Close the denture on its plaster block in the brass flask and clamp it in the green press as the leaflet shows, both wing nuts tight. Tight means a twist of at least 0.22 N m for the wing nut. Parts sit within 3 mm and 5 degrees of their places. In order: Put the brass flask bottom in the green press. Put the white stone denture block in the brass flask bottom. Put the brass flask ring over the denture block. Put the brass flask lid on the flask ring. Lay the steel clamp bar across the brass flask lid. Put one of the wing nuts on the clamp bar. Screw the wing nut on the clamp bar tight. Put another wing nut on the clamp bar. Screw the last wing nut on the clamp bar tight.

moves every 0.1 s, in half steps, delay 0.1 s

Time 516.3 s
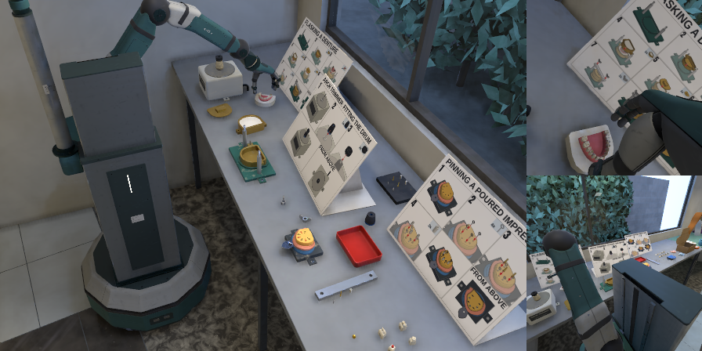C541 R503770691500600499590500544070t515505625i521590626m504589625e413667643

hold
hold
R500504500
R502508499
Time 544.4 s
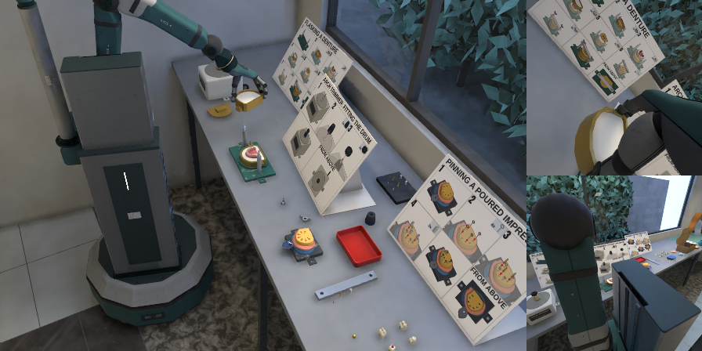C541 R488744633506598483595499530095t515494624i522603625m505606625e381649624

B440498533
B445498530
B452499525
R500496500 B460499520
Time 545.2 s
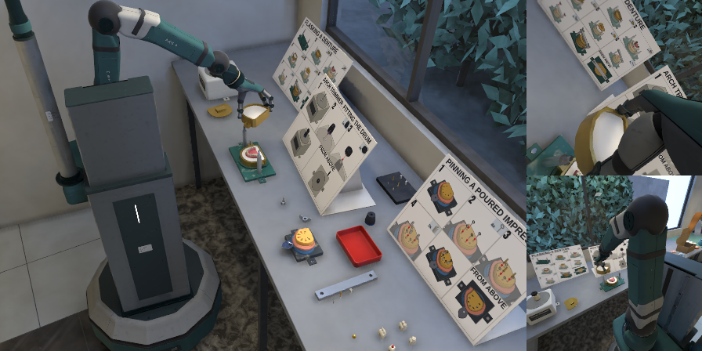C541 R494744611509598485590499544095t515494624i522603625m505606625e390649586

B492500502
B484500502
B475500501
R499496498 B467500499
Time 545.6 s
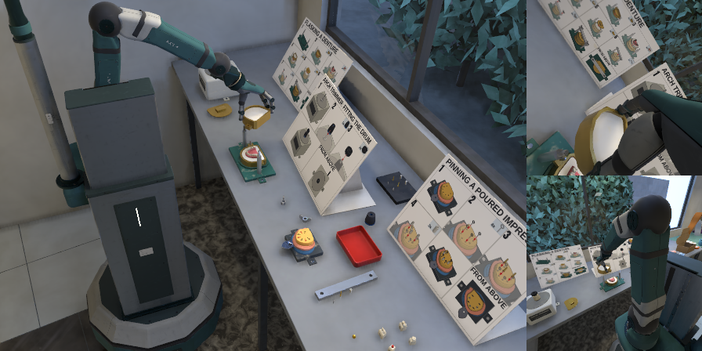C541 R495744607509598484589499545095t515494624i522603625m505606625e391649581

B460500499
B454500499
B448500499
B442500499
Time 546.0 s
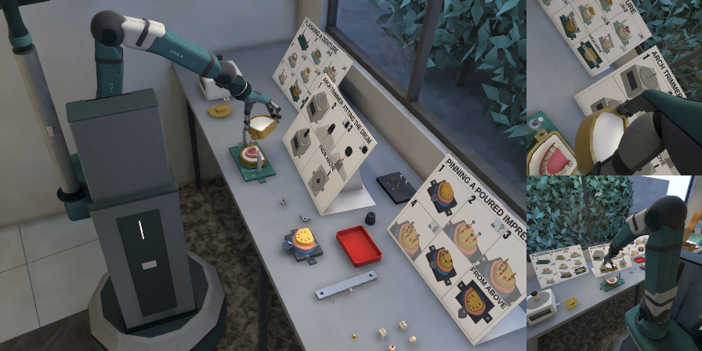C541 R501744592509598484589499545095t515494624i522603625m505606625e397649566

B437500499
B435500499
B432500500
B430500500
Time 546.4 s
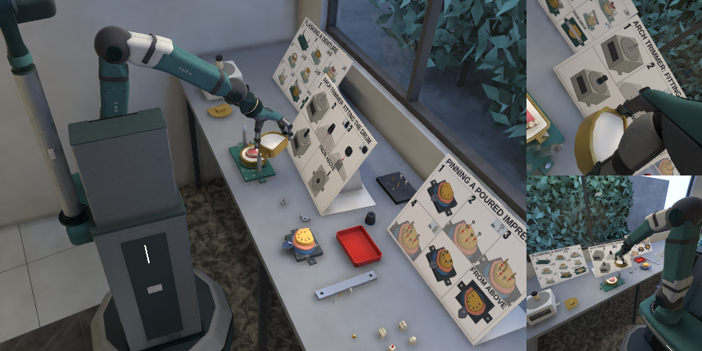C541 R510744566509598484590499545095t515494624i522603625m505606625e406649540

B429500500
B430500500
B432500500
B434500499
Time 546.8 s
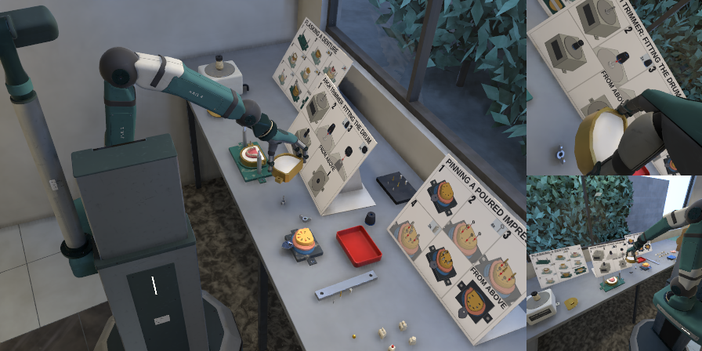C541 R521744537509598485590499545095t515494624i522603625m505606625e417649512

B437500499
B440500500
B445500500
B451500500
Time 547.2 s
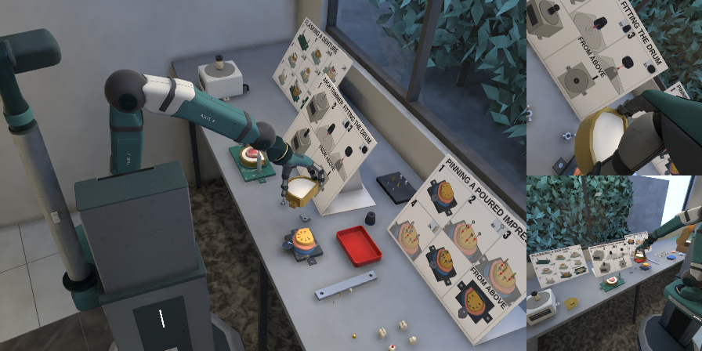C541 R530744511509598485590499544095t515494624i522603625m505606625e426649485

B458500500
B464500500
B471500500
B479500500
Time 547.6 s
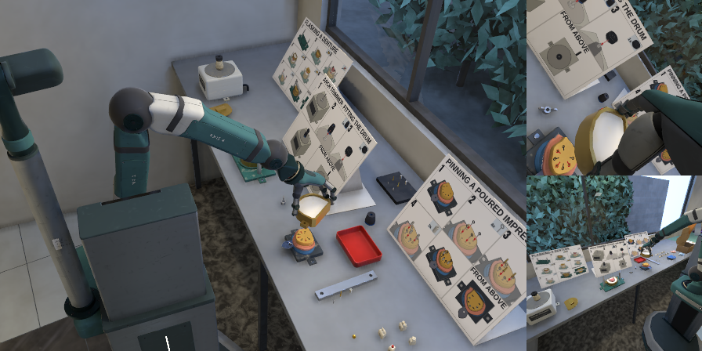C541 R537744493509598485590499544095t515494624i522603625m505606625e433649467

B488500500
hold
Rt500538501i496475504m503482501
hold
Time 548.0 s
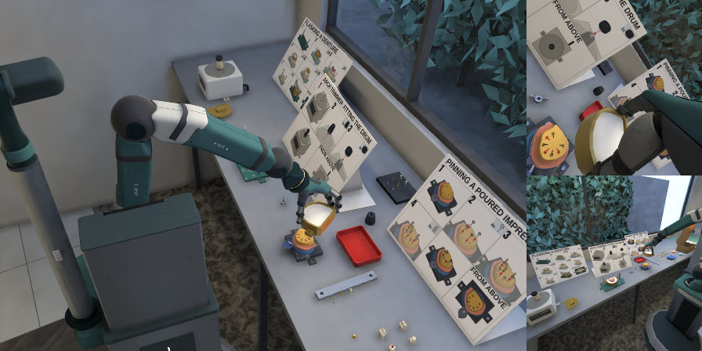C541 R539744487509598485590499544095t515494624i522603625m505606625e435649461

hold
R498496501 B500500500
R494496513500496500500
R487496528500492500500
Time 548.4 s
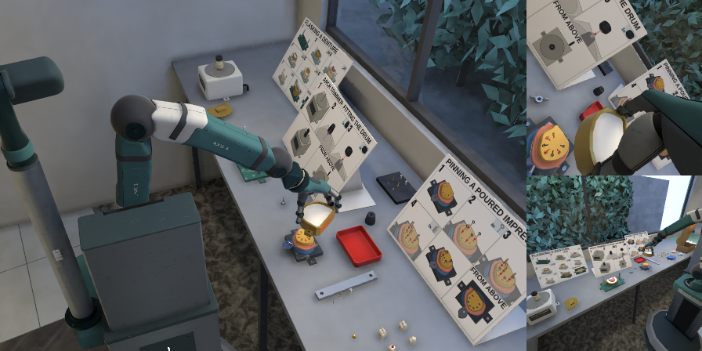C541 R539744487509598485590499544096t515493624i521603625m505605626e435649462

R479496551500486500500
R469494570500482500500
R464496580500480500500
R465498582500478500500
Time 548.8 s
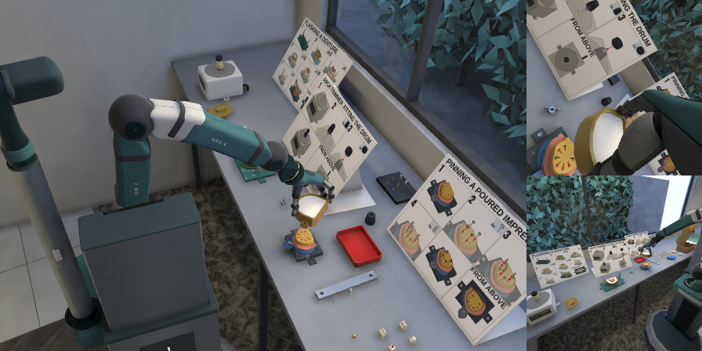C541 R534744497510598485585499553096t515493624i521602625m505605626e433649462

R465500584500478500500
R463502584501478502500
R464500586501480502500
R465496588502480499500
